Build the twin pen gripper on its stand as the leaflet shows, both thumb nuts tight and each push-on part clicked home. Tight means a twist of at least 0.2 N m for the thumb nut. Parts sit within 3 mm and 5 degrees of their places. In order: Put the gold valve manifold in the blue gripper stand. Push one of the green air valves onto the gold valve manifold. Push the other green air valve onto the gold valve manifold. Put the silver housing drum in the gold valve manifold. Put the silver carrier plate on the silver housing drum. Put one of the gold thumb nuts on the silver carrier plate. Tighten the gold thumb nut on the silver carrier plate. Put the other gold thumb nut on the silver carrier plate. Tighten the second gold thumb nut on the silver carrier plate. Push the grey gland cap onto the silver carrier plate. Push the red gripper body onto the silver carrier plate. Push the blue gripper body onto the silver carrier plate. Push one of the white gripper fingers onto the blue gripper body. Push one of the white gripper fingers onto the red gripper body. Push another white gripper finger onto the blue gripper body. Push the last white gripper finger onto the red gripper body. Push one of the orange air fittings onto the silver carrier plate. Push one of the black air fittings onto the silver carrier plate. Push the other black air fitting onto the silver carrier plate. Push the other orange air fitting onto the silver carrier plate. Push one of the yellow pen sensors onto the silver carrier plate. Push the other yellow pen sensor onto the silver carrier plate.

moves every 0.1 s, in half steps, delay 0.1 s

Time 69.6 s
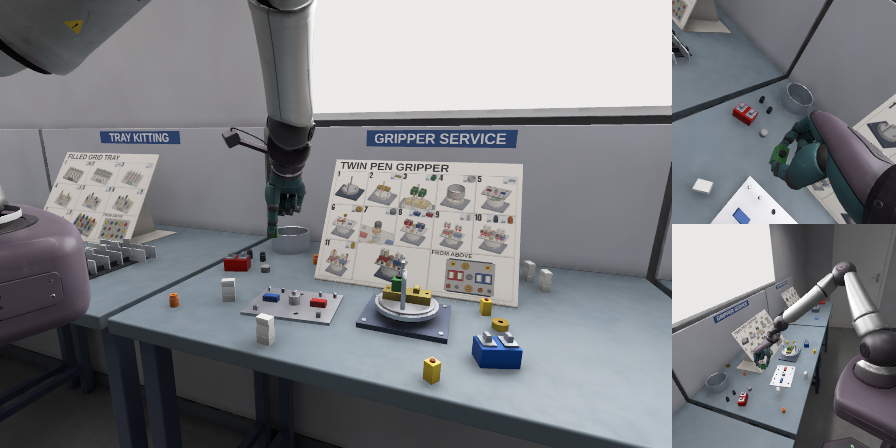C513 R473546430483599500496500600010t516530624i516566625m506544564r490541557l478541552e490447331

R635494425498524501500
R637498424500524500500
R634500423500524500500r500501499
R636498422500524500500
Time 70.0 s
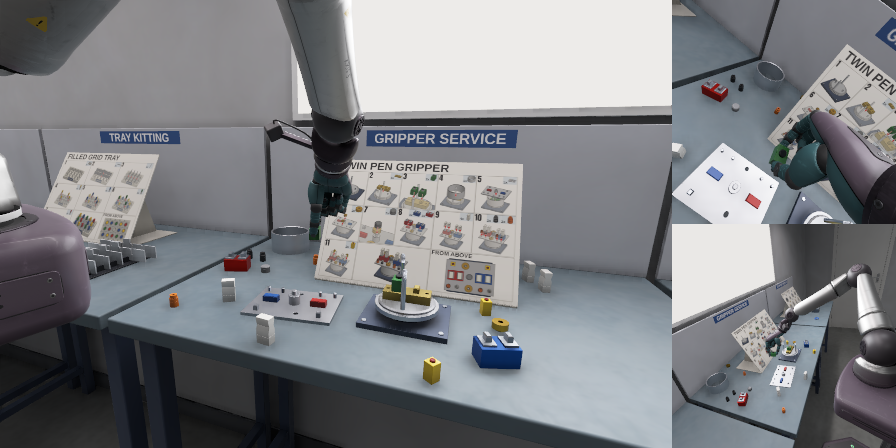C513 R496544417482598502511500599011t516530624i516566625m506545563r490542557l478542551e492451314

R635500425500524500500
R635502425500524500500
R630510427499522498500e506540454
R622522430499520498500e510548463
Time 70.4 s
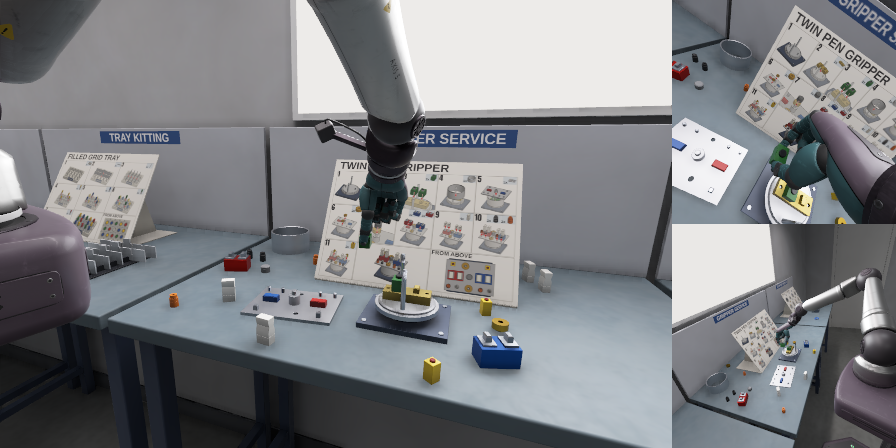C513 R517544406483598505523500597011t516530624i516566625m506545562r490542556l478542551e493456302

R601540441499516498500e516554476
R577554456500514500500e518554486
R545558474
R522550486499506498500
